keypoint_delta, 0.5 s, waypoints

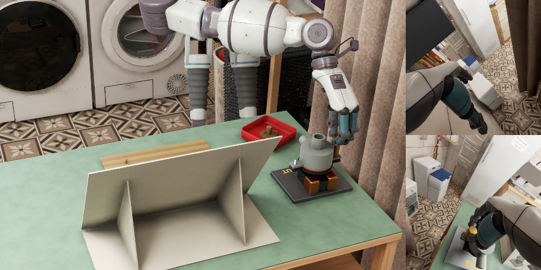R 360 895 1432, 1 100 1, 28 1 -96, 16, tips 20 40 153, 34 77 155, 9 75 154. L 944 836 1779, 0 100 0, -12 0 99, 119, tips 21 13 152, 30 -130 154, 6 -130 154. Camera 1035, 1 53 85, 100 -2 0

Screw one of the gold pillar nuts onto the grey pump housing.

R504498501512500484484500511t504515495i498490497m500494497 L501500500499501500499501500
